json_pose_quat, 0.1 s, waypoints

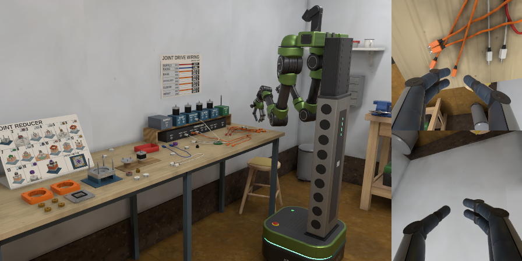R 492 -496 1092, 69 -41 -59, 34 91 -23, 23, tips 0 -20 145, 12 20 146, -12 20 146. L 470 -127 904, -2 -4 -100, 95 -31 -1, 24, tips 0 21 145, 12 -20 147, -12 -20 147. Base. Camera -833 2149 1443, 63 -74 -24, -76 -65 0
{"right": {"position": [0.492, -0.496, 1.092], "rotation": [0.413, 0.106, 0.886, -0.181], "gripper": 0.023, "thumb": [0.000, -0.020, 0.145], "index": [0.012, 0.020, 0.146], "middle": [-0.012, 0.020, 0.146]}, "left": {"position": [0.470, -0.127, 0.904], "rotation": [0.010, 0.810, 0.586, -0.019], "gripper": 0.024, "thumb": [0.000, 0.021, 0.145], "index": [0.012, -0.020, 0.147], "middle": [-0.012, -0.020, 0.147]}, "base": [0.000, 0.000, 0.000]}

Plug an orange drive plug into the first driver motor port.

{"right": {"position": [0.492, -0.495, 1.092], "rotation": [0.415, 0.108, 0.885, -0.180], "thumb": [0.000, -0.021, 0.145]}, "left": {"position": [0.465, -0.141, 0.899], "rotation": [0.013, 0.814, 0.580, -0.019], "thumb": [0.000, 0.022, 0.145], "index": [0.012, -0.021, 0.147]}, "base": [0.000, -0.001, 0.000]}
